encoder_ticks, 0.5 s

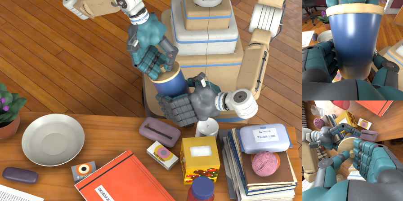R joints 23 46 130 70 -104 163, 462 -231 369, 25 36 -90, -38 -82 -44, 10, tips 0 -23 180, 43 12 183, 14 12 183, -14 12 183, -43 12 183. L joints 56 -9 38 62 -98 -10, 499 -186 243, -49 -75 -44, -83 55 0, 92, tips 0 67 180, 43 -51 184, 14 -51 184, -14 -51 184, -43 -51 184. Torso joints 324. Camera 1520 -363 1581, -60 6 -80, 7 100 2
2313,2576,3531,2842,870,3900,10,0,-23,180,43,12,183,14,12,183,-14,12,183,-43,12,183,2686,1945,2481,2757,933,1930,92,0,67,180,43,-51,184,14,-51,184,-14,-51,184,-43,-51,184,324

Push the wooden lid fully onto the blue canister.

2309,2561,3530,2823,865,3891,0,0,-5,173,43,5,180,14,4,180,-14,5,180,-43,5,180,2685,1945,2487,2757,930,1933,78,0,48,181,43,-41,183,14,-41,183,-14,-41,183,-43,-41,183,325
